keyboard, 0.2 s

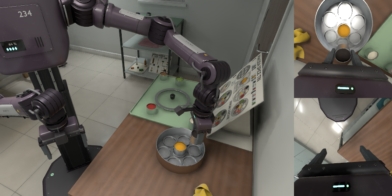R -284 557 429, 0 100 0, 91 0 42, 110. L 189 588 512, 0 100 0, -5 0 100, 49. Base. Camera 689, -1 61 79, 100 1 0

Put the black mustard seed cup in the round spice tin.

L> x6
